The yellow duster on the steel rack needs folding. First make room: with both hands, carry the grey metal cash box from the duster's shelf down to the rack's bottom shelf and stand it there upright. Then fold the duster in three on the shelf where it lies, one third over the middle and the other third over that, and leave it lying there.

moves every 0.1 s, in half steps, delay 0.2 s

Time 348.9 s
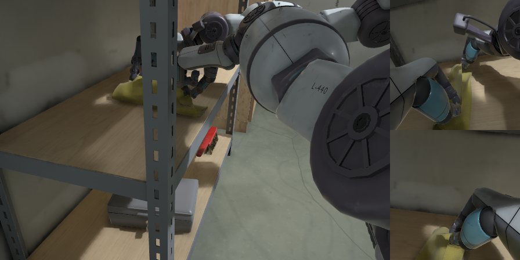C527 R463567455453583469415467540000t519547654i525563655m509556579e625521463 L499567431483592536598520495000t521452652i526435654m509444578e542526295

R504520506508502502500 L503514508491498500500
R502514505506502501500 L503512504
L501504503497500501500e494498508
hold
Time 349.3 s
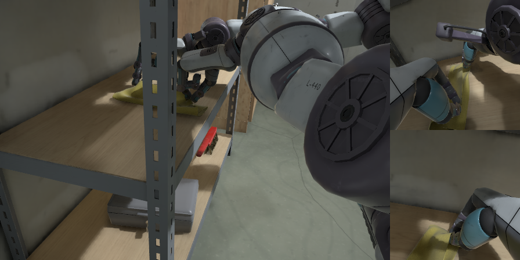C527 R464570456452584474416464540000t519547654i525563655m509556579e625523460 L499570432483594530598519495000t521452652i526435654m509444578e542527299

hold
hold
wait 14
L499502497502502496500
L500504496503504495500
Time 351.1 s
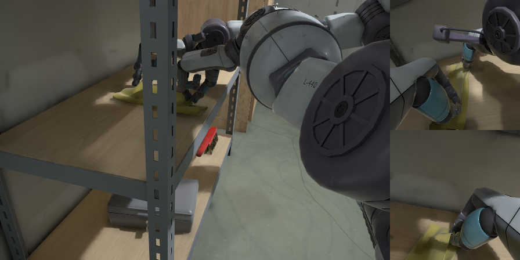C527 R464571456452584475416464540000t519547654i526563655m509556579e625523459 L500571432482594529598520495000t521452652i526435654m509444578e542526300

L503502495503504495500t501492497i500507497m500501503
L506500496504502497500t501498500i499500500m500501507
L508498497504502497500t500507501i498491501m500501512
L507498499504504497500t501504501i499493501m500500508
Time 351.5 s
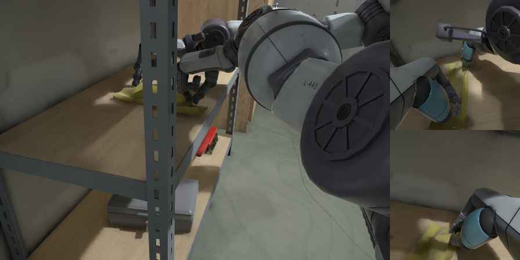C527 R464571456452584475416464540000t519547654i526563655m509556579e625523459 L500571432486594531598517493000t521452652i525434654m509445582e542526298

L505496498504504497500t501508501i499490501m500500507
L505498498504502497500t500502500i499497500
L505498498503502495500t500504500i499496500
L505496498504504495500t500501500i500499500
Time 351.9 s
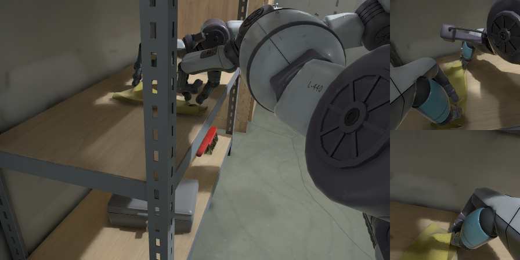C527 R464571456452584475416464540000t519547654i526563655m509556579e625523459 L502570431488593534598515492004t522459653i524424655m509445592e542526296

L500490496504504495500t500505500i500496500
L495486491506504496500t500502500i500499500
L489484490507504495500t500505500i499496500
L489484490507506495500t500507500i499494500e481488475
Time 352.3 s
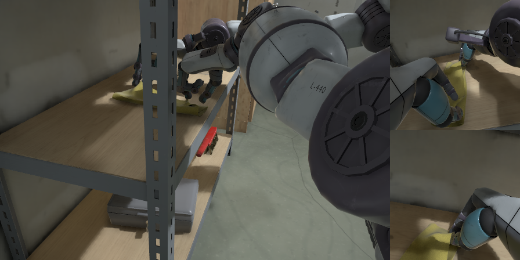C527 R464571456452584475416464540000t519547654i526563655m509556579e625523459 L502569431492593536599513490008t521462653i524422655m509445592e541526294

L490486493506504496500t500510500i499490500e483490481
L494490495505502498500
L499496497
R500500500
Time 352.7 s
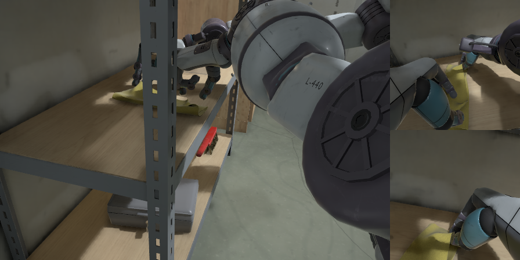C527 R464571456452584475416464540000t519547654i526563655m509556579e625523459 L500566429495591541599511488020t521470653i523414655m509445592e538524289

hold
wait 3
L500504500497498496500t500499500i500501500
L497506501497496492500
L496510500497492488500
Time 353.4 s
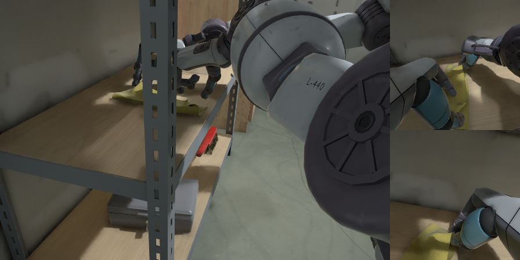C527 R464571456452584475416464540000t519547654i526563655m509556579e625523459 L500566429496591541599510488024t521472653i522411655m509445592e538524288

L496514500496490485500
L497518501494490486500
L497518501494490488500
L500518500495494491500
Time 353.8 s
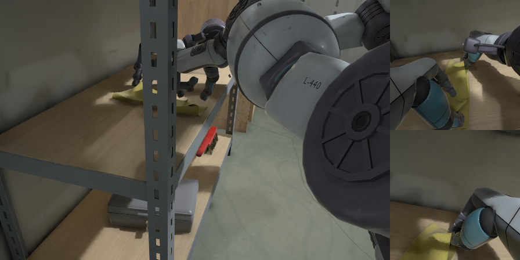C527 R464571456452584475416464540000t519547654i526563655m509556579e625523459 L500568429501592540600502492023t521472653i523412655m509445592e539524291

L503516499498498495500e496498505
L507512499500502496500
L513506500499504497500
L520502501499506497500
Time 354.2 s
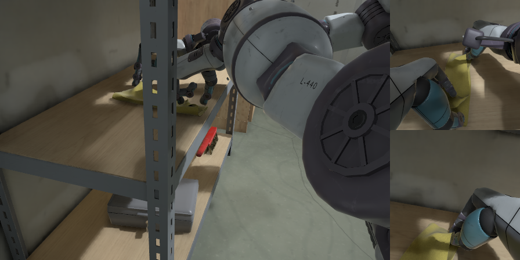C527 R464571456452584475416464540000t519547654i526563655m509556579e625523459 L500572429506593537600495497023t521472653i523412655m509445592e539525293

L521500501501506498500
L520500501501506498500
L520500501
L520500501500504500500
